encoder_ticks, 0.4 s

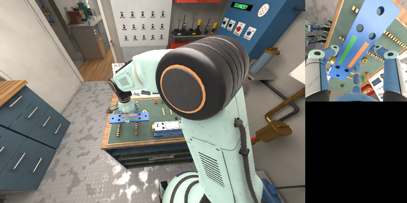R joints -38 26 98 -3 53 39, 402 317 157, 0 1 -100, 100 2 0, 66, tips 0 -46 147, 32 22 147, -32 22 147. Torso joints 321. Base. Head -5 49. Camera 46 204 680, 66 -5 -75, -8 -100 0
1612,2345,3162,2016,2646,2490,66,0,-46,147,32,22,147,-32,22,147,321,0,0,2048,1996,2601

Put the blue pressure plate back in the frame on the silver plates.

1698,2260,3291,2018,2602,2407,51,0,-13,137,22,0,141,-24,3,142,321,0,0,2048,1996,2601
